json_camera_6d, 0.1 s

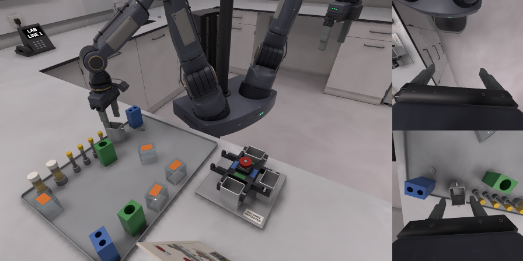R -308 -42 824, 2 78 62, -23 61 -76, 58. L 451 -292 748, 2 78 62, 80 -39 46, 110. Base. Camera 1471, -2 -78 -62
{"right": {"position": [-0.308, -0.042, 0.824], "rotation": [0.974, 0.127, -0.188, -0.226, 0.607, -0.762], "gripper": 0.058}, "left": {"position": [0.451, -0.292, 0.748], "rotation": [-0.596, -0.487, 0.638, 0.803, -0.385, 0.455], "gripper": 0.110}, "base": [0.000, 0.000, 0.000]}

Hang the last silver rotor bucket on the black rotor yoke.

{"right": {"position": [-0.307, -0.040, 0.824], "rotation": [0.974, 0.126, -0.187, -0.225, 0.607, -0.762], "gripper": 0.058}, "left": {"position": [0.451, -0.292, 0.748], "rotation": [-0.596, -0.487, 0.638, 0.803, -0.385, 0.456], "gripper": 0.110}, "base": [0.000, 0.000, 0.000]}
